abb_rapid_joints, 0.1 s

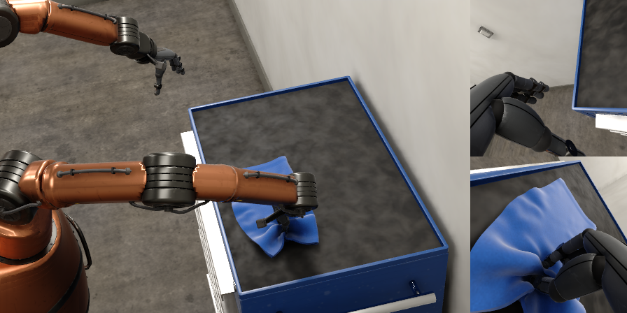R joints 72 56 35 69 -7 53 -103, 411 -522 975, 0 -2 -100, 65 76 -2, 2, tips 13 28 104, 14 46 103, 6 38 52, -8 36 47. L joints -44 58 -22 79 -38 28 60, 585 -101 1135, 0 0 -100, -100 0 0, 81, tips 13 10 103, 18 -89 104, 3 -89 105, -11 -90 102. Torso joints 274. Camera -613 -1213 2238, 60 47 -65, 55 -83 -10
T_ROB_R: MoveAbsJ [72.4,55.6,35.5,69.4,-7.0,53.0,-102.6], vmax, fine, tool0;
T_ROB_R: g_MoveTo 1.6;
T_ROB_R: Set_thumb [13.0,27.9,103.7];
T_ROB_R: Set_index [14.3,46.1,103.4];
T_ROB_R: Set_middle [5.7,38.1,52.5];
T_ROB_R: Set_ring [-8.3,36.2,46.7];
T_ROB_L: MoveAbsJ [-43.9,57.9,-21.9,79.1,-37.9,27.7,60.0], vmax, fine, tool0;
T_ROB_L: g_MoveTo 80.6;
T_ROB_L: Set_thumb [12.6,10.3,103.3];
T_ROB_L: Set_index [17.8,-89.0,104.3];
T_ROB_L: Set_middle [3.4,-89.5,105.3];
T_ROB_L: Set_ring [-10.6,-90.1,102.1];
Set_torso [273.8];

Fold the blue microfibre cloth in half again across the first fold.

T_ROB_R: MoveAbsJ [72.4,54.9,35.7,69.8,-6.7,53.4,-102.3], vmax, fine, tool0;
T_ROB_R: g_MoveTo 0.0;
T_ROB_R: Set_thumb [13.9,44.0,98.5];
T_ROB_R: Set_index [15.9,36.6,99.8];
T_ROB_R: Set_middle [5.7,38.2,52.5];
T_ROB_R: Set_ring [-8.3,36.3,46.6];
